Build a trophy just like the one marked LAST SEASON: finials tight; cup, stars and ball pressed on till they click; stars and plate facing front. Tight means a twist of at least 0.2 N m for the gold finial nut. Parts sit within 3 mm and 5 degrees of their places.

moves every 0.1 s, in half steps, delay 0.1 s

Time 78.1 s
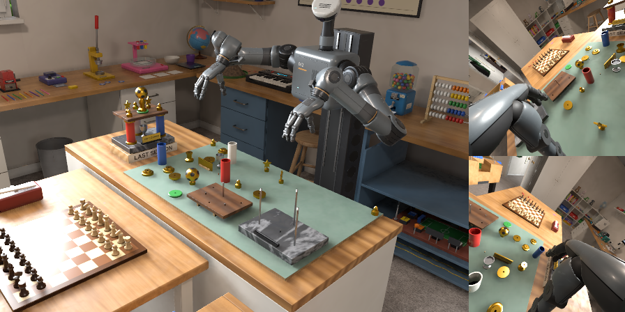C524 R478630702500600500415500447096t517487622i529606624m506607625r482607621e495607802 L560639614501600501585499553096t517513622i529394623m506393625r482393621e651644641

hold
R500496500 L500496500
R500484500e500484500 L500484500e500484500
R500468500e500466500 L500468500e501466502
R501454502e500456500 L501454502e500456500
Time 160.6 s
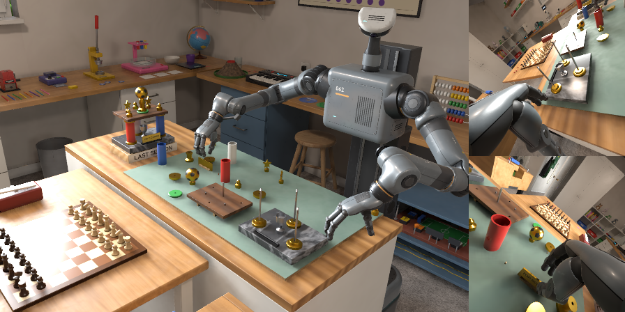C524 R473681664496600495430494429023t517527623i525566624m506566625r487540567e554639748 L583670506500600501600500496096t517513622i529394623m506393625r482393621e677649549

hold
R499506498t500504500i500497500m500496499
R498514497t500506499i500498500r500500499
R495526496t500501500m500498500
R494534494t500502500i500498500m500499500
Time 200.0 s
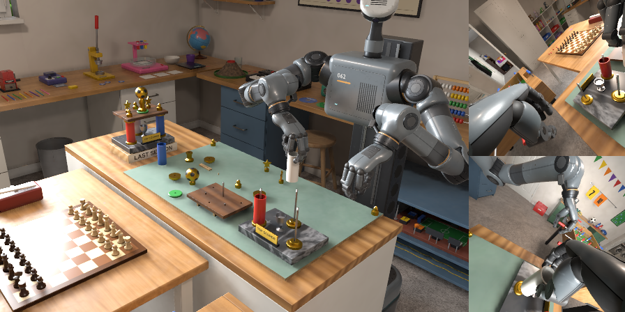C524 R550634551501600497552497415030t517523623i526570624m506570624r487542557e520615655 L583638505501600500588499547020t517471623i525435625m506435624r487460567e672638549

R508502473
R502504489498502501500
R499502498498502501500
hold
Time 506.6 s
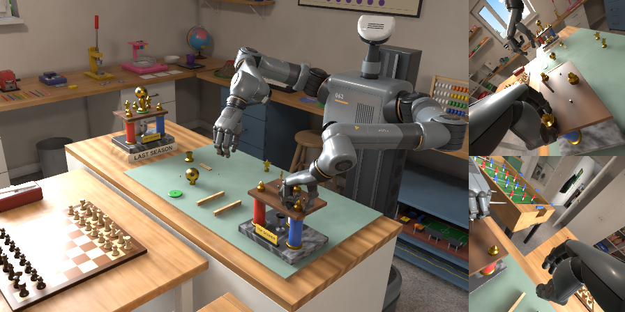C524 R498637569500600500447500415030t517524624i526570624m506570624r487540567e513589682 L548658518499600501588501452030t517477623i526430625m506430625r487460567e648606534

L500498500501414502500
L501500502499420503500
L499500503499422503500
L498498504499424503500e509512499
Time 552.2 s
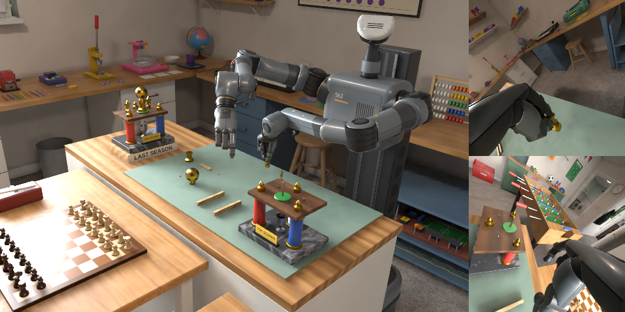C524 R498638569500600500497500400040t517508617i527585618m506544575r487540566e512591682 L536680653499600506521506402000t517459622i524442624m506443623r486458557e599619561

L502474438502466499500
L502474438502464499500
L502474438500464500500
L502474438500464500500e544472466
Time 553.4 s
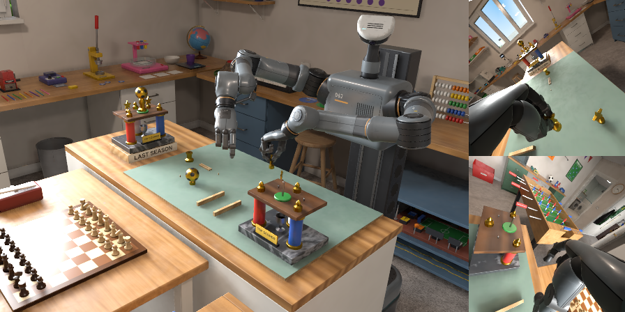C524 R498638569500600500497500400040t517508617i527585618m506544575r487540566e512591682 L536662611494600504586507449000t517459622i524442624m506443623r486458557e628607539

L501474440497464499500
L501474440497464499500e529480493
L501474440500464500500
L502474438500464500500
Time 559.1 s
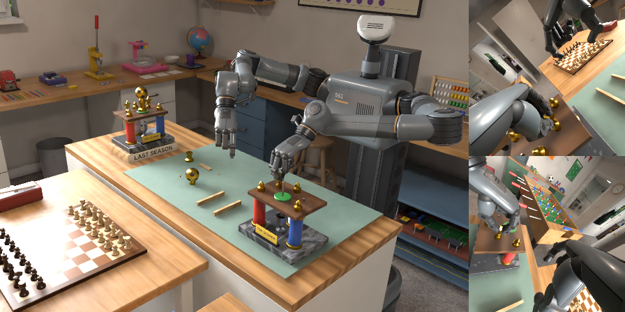C524 R498638569500600500497500400040t517508617i527585618m506544575r487540566e512591682 L537651552491599494578511561000t517459622i524442624m506443623r486458557e646602534

L500516500
L501520502
L500526500
L500526500
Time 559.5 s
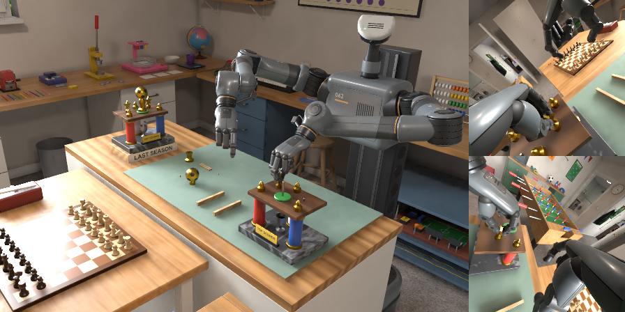C524 R498637569499600500497500400040t517508617i527585618m506544575r487540566e512591682 L537651552490599493578512561000t517459621i524442624m506443623r486458557e646602534

Lt504475488m500512495
hold
hold
L500510500
L500498500
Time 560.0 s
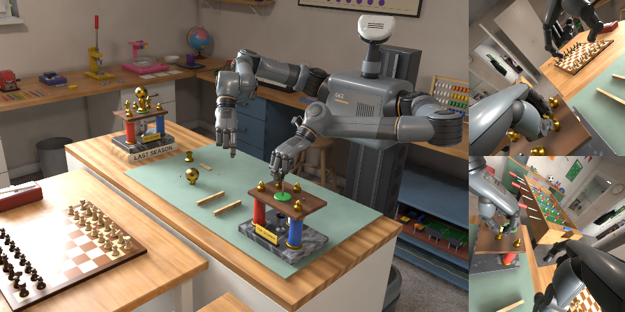C524 R498637569499600500497500400040t517508617i527585618m506544575r487540566e512591682 L537652552490599493578513561000t517459621i525442624m506443623r486458557e646603534

L500494500
L501490502
hold
hold
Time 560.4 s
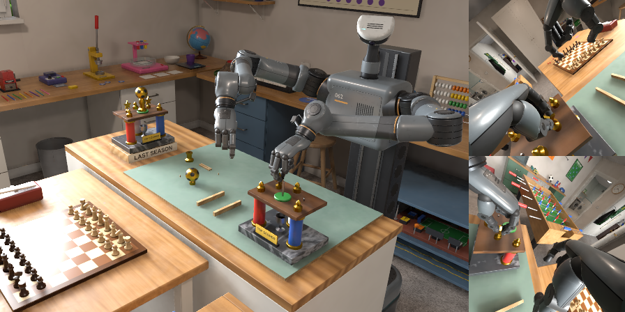C524 R498638568500600500497500400040t517508617i527585618m506544575r487540566e512591682 L537651552491599494578511561000t517459622i525442624m506443624r486458557e646602534

hold
L501496502t502487495i499507498m500506497
L501498502t500499500i500501500m500501500
L501496502t500501500i500499500m500499500
L501494502t500501500i500499500m500498500e503488501
L501492502t500501499i500498499m500498499e503486501
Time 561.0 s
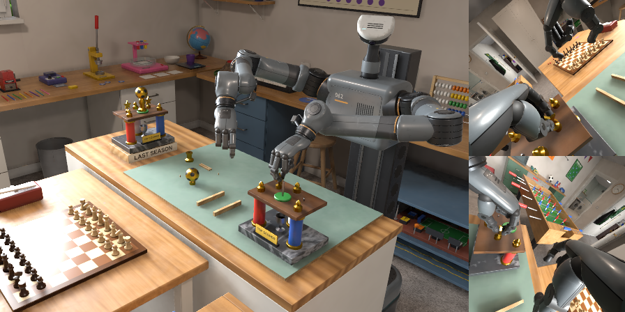C524 R498638569500600500497500400040t517508617i527585618m506544575r487540566e512591682 L537651552491599494578511561004t517461622i525440624m506442624r486458557e646602534

Lt500502499i500497499m500498499e500496500
L500498500t500509500i501493500m500494500r500501504
Lt500509502i501494501r500501505
Lt500507502i500498501r500501505
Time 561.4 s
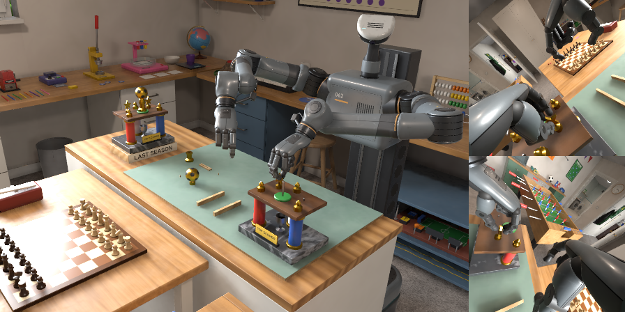C524 R498638569500600500497500400040t517508617i527585618m506544575r487540566e512590682 L537650552491599494578511561014t517467622i525435624m506437624r487458559e646601534

Lt500504501r500501505
Li500501500m500499500r500501505
Rt500498502i500503503m500500504
Rt500492505i501510506m500505522
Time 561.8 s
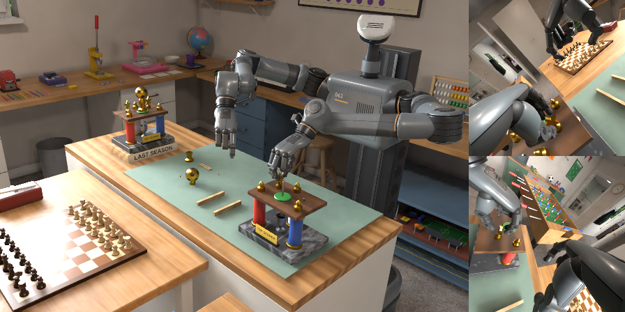C524 R498638569500600500497500400040t517508617i527585618m506544575r487540566e512590682 L537650552491599494578511561021t517472623i525434625m506434624r487460566e646601534

Rt500485506i501515506m500529543 Li500499500
Rt500483503i501512503m500552542
Rt500489500i501509499m500552524
Rt500494499m500536506
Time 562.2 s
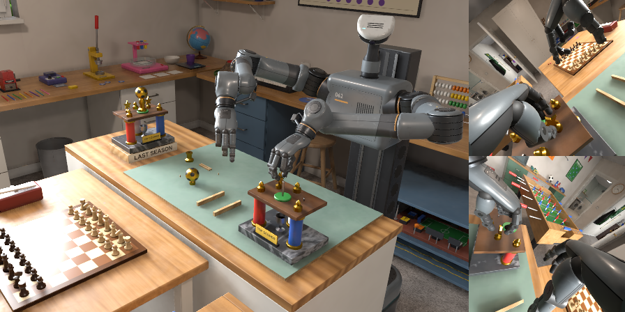C524 R498638569500600500497500400085t517491623i529603625m506582623r487540566e512590682 L537650552491599494578511561022t517472623i525434625m506434624r487460567e646601534

Rm500517500
hold
hold
R497502509500502500500t500510502i500497501m500496500 L502490499500502500500
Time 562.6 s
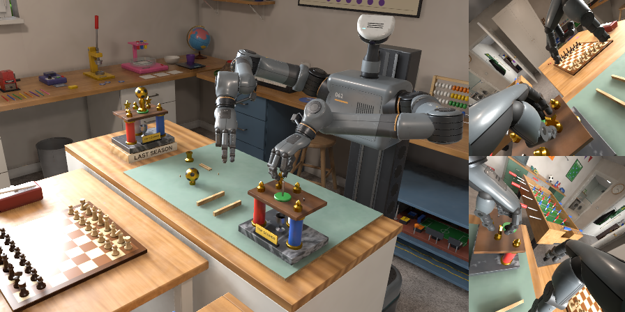C524 R498638569500600500497500400096t517487622i529604624m506607625r487540566e512590682 L537650552491599494578511561022t517472623i525434625m506434624r487460567e646601534

R493508522t500511502i499492501m500490500 L503480498
R484516544500506500500t500512501i499489500m500488500 L510468493500506500500
R477522566500508500500t500512500i499492499m500488500 L518464483501514497500
R469528583499510498500t500511500i500496498m500488500 L529468471501522497500
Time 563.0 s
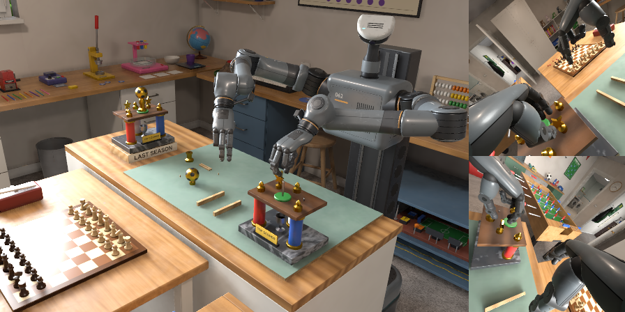C524 R495640576500600500494500400078t517500624i528592627m506596625r487540566e512591687 L539645550491599494581511558022t517472623i525434625m506434624r487460567e648599534

R464534591499512498500t500512500i500494499m500488500 L538480463501528497500
R464536594500512500500t500506500i499489500m500488500 L542496455501532497500
R465536595500512500500t500505500i499489500m500495500 L546508450503534498500
R463534596500512500500t500503500i500496500m500495500 L546514450503536498500
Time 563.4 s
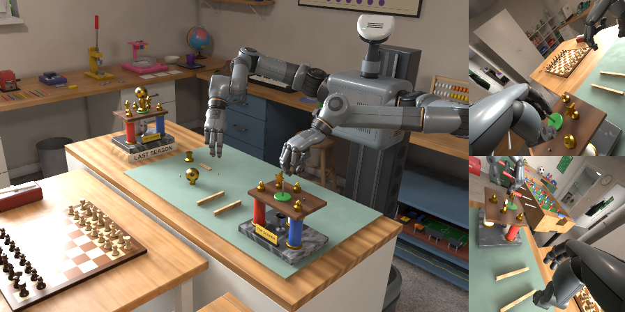C524 R486649598500600499484499401052t517512624i527581625m506580625r487540566e516593709 L548642540492600498593508535022t517472623i525434625m506434624r487460567e665596535

R463534596500512500500i500496500 L547516452501536497500
R463536596500512500500t500503500 L547518452499536496500
R462536598500512500500 L546518450499536496500
R462536595500512500500t500507499i500496499m500496499r500500498 L546518450499536496500
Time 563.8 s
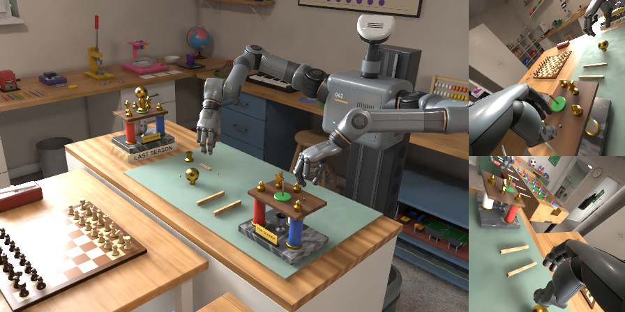C524 R479656617499600498476498403046t517515624i526578625m506578625r487540566e521593721 L558645531494600500599506512022t517472623i525434625m506434624r487460567e674596537

R462536595500512500500t500501500i500499500m500499500r500500501 L546518450499536496500
R463534596500512500500i500501500r500500501 L546520453499536496500e509498503
R463534596500514500500m500502500 L546520453499536496500
R463536596500514500500m500501500 L546518453499536496500
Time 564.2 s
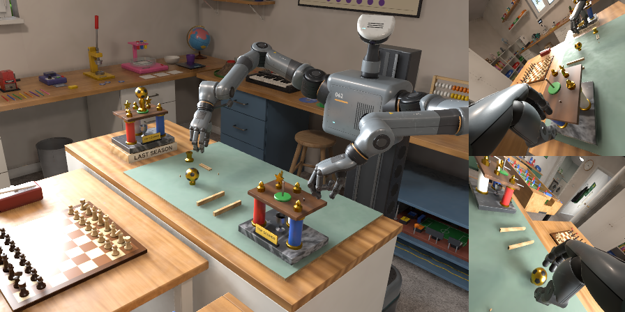C524 R471663639499600497467497406043t517517624i526577625m506576625r487540567e529591731 L568650520496600501599504485022t517472623i525434625m506434624r487460567e678596538

R463536596500512500500 L546518453499536496500
R462534595500512500500 L544516454498536497500
R462534595500512500500 L543518457498534497500
R464534594500512500500 L534514465498526497500
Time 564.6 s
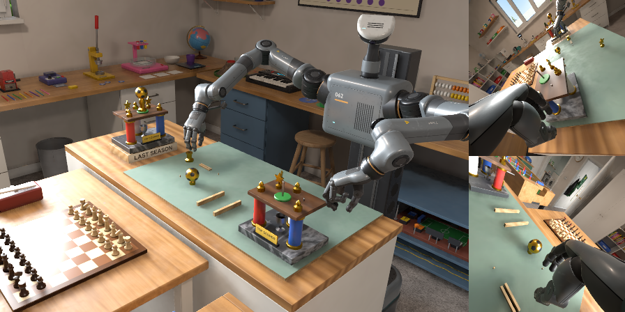C524 R461672663499600497457497410044t517517624i526577625m506577625r487540567e535590737 L579654509499600501590501456022t517472623i525434625m506434624r487460567e677599537

R465534588500512500500 L524510475499520498500
R471532572500510500500 L513506484501512497500
R480526554500506500500 L506504491
R488516532
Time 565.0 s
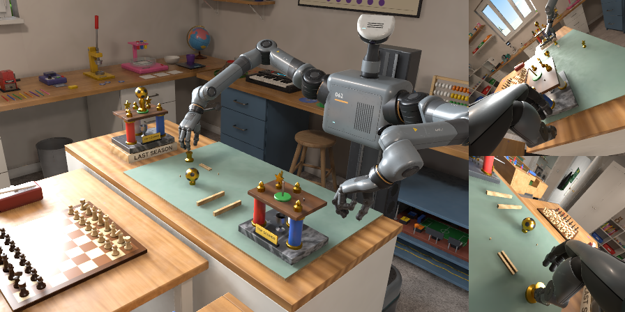C524 R455679679499600497450496413044t517517624i526577625m506577625r487540567e536590738 L583655505500600501585500447022t517472623i525434625m506434624r487460567e675601536

R496510515503502501500
hold
R500500500500500500500
hold
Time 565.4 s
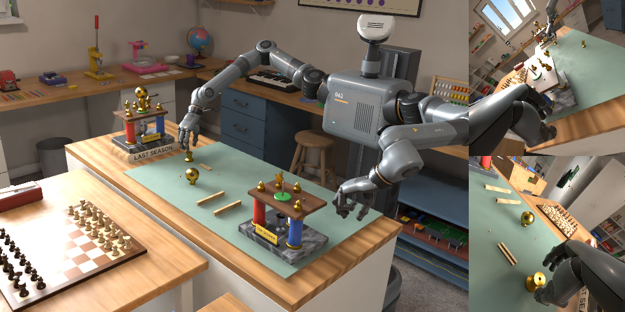C524 R454681681498600498450497414044t517517624i526577625m506577625r487540567e536590738 L583655505500600501585500447022t517472623i525434625m506434624r487460567e675601536

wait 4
R500498500
hold
hold
hold
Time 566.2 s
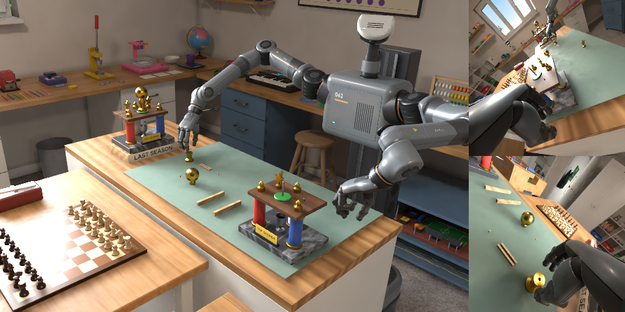C524 R454681681498600497450497414044t517517624i526577625m506577625r487540567e536590738 L583655505500600501585500447022t517472623i525434625m506434624r487460567e675601536

R499508498t500502500i500499500
R495518496t500507499i500497499m500497499r500500499
R494530494t500502500i500498500m500498500r500500501
R494538494t500504499i500498500m500498500r500500499
R498538497t501510498i500495499m500495499r500500498
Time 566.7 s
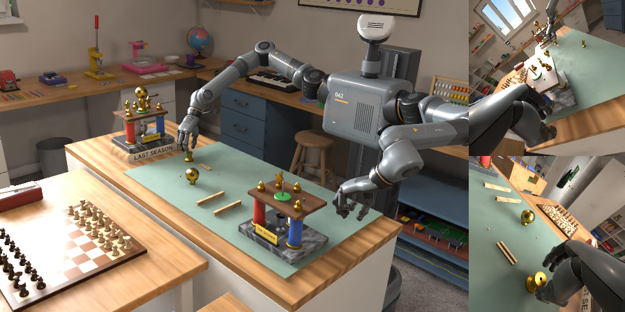C524 R453684680498600497450497414038t517521623i526575624m506575624r487540566e534591736 L583655505500600501585500447022t517472623i525434625m506434624r487460567e675601536

R500530500t500501500i500496500m500496500r500499500
R502518499t499501501i500497501m500496501r500500501
R500508500t499500501i500498501m500497501
Rt500503500i500496500m500495500
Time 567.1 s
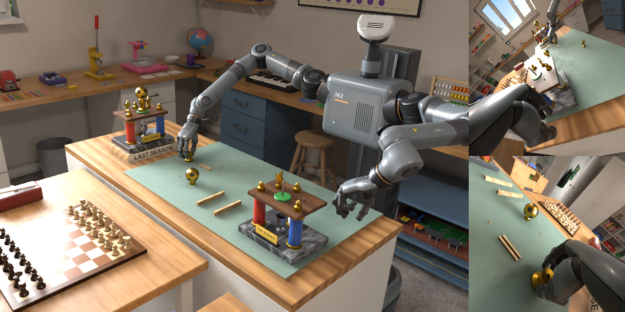C524 R453691679499600497450497414030t517524623i526571625m506571624r487540566e531594734 L583655505500600501585500447022t517472623i525434625m506434624r487460567e675601536

Rt500504500i499494500m500495500
R501500502t500504500i499494500m500495500
Ri499495500m500495500
R500500500t500503500i499494500m500495500
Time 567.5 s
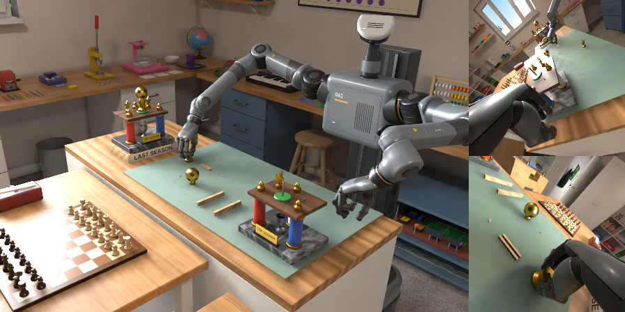C524 R453691679498600497450497414021t517528623i525565625m506565625r487540567e531594734 L583655505500600501585500447022t517472623i525434625m506434624r487460567e675601536

Rt500504500i500496500m500495500
Rt500499500i500499500m500495500
Rt500501500i500498499m500499500
Rt501509498i499493498m500497498r500500499
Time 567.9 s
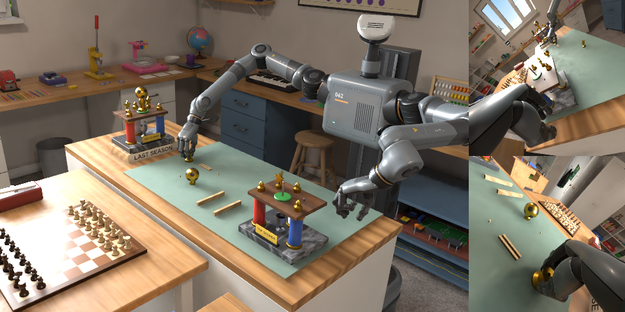C524 R453691679498600497450497414016t517528624i525562625m506559625r487540567e531594734 L583656505500600501585500447022t517472623i525434625m506434624r487460567e675601536

R501502502t502517495i499490497m500494497r500500497
Rt502519494i499489497m500493496
Rm500493497r500500497
Rr500500497
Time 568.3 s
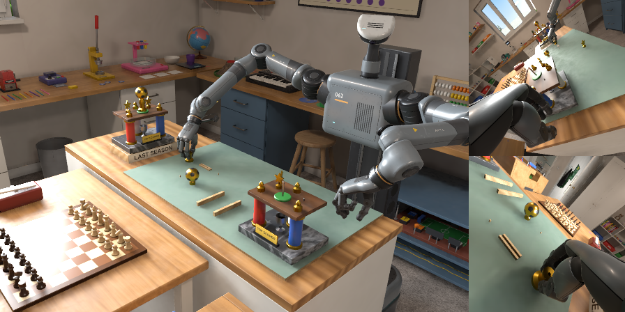C524 R453691679498600497450497414013t517531623i525561625m506559624r487540564e531594734 L583655505500600501585500447022t517472623i525434625m506434624r487460567e675601536

Rt502518494i499488496m500493497r500500497
R500498500m500492497r500500497
R500494500t502519494r500500497
R501486497m500492496
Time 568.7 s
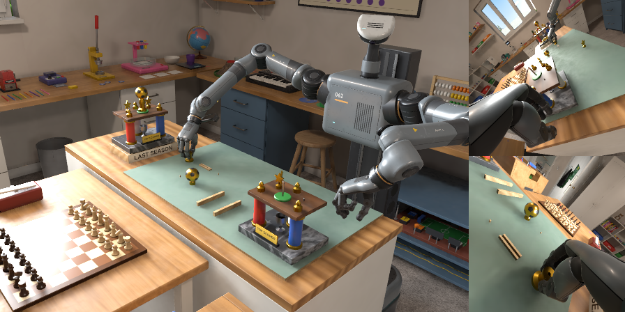C524 R453691680499600497450497414013t516531623i525561625m506559625r487540560e531594735 L583656505500600501585500447022t517472623i525434625m506434624r487460567e675601536

R506476491r500501498
R515466476500496500500
R525462457500490500500
R534462439500486500500r500501499
